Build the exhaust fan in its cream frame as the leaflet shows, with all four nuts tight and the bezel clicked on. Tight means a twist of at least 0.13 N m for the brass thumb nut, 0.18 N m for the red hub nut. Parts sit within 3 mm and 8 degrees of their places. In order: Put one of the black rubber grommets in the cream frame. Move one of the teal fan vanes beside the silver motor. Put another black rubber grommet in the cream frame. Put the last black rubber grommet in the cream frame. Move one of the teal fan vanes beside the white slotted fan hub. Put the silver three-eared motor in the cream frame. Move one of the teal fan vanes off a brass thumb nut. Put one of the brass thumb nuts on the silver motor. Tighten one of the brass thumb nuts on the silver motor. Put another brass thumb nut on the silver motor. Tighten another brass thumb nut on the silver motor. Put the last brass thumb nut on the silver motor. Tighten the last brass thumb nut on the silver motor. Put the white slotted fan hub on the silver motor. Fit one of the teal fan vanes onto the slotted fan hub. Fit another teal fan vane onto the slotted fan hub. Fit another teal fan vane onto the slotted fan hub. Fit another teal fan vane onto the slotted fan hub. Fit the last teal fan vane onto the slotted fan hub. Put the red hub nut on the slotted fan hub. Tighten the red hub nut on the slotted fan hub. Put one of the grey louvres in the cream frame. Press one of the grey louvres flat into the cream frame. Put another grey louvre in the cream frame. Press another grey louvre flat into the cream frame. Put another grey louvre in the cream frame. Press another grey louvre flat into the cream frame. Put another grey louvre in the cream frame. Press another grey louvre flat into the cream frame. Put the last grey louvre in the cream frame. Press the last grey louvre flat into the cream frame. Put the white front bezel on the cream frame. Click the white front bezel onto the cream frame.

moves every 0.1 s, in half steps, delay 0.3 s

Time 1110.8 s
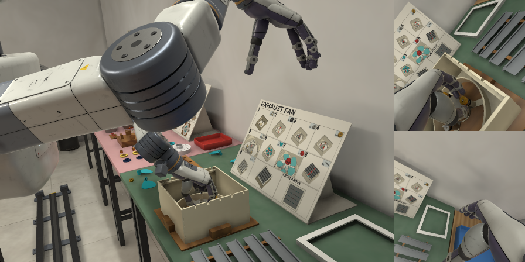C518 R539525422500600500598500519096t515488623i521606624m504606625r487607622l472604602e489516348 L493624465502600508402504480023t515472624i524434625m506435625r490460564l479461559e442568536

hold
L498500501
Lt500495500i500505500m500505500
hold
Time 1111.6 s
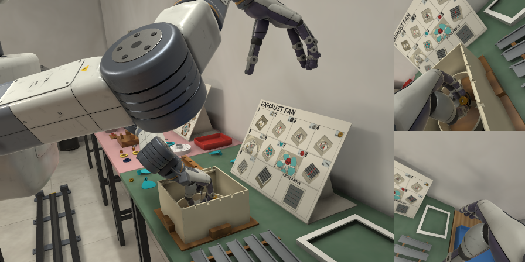C518 R539525421500600500598500519096t515488623i521606624m504606625r487607622l472604602e489517348 L492624465499599514416507446016t515469624i524438625m506438625r490460566l479461559e448574524

Lt501493498i499503498m500502498r500500499
Lt501486496i498505498m500504497r500500497l500500497
Lt502483494i498507497m500506496l501500497
Lt502485495i499508497m499506497r500500497
L500500500500506500500i499509497m499507497r500500497l501499498
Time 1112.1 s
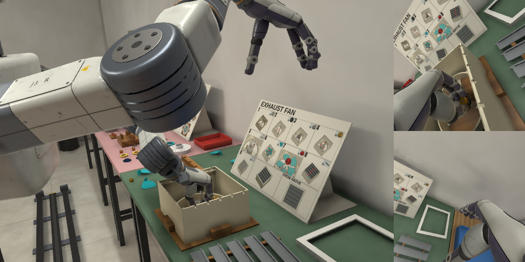C518 R539525422500600500598500519096t515488623i521606624m504606625r487607622l472604602e489517348 L492624465499599514416507446012t515468625i524441626m506441625r490460566l479461559e448574524

L500500500498526501500t502487496m499506498l500500498
L501500502494552502500t502490497i498506498m500503499r499500497l500500498
L501500502488580501500m501501500r499500497l500500498e458452583
L499500502488598503500l500499498
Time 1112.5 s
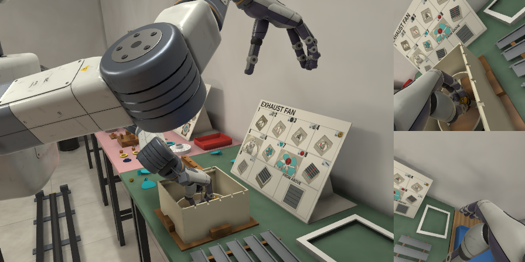C518 R539525422500600500598500519096t515488623i521606624m504606625r487607622l472604602e489517348 L492624465499599514416507447009t515466624i524441625m506443624r491460562l479460556e448574524

L499500502490606503500t501488497i499507498m500502500r500499498l500499498
L498500501494606502500t501487496i499508498m500503499r500499498l500499498e451434573
L498500501496608501500t500486495i499510497m500505498
L498500501499606498500m500505498r500499499l500499499
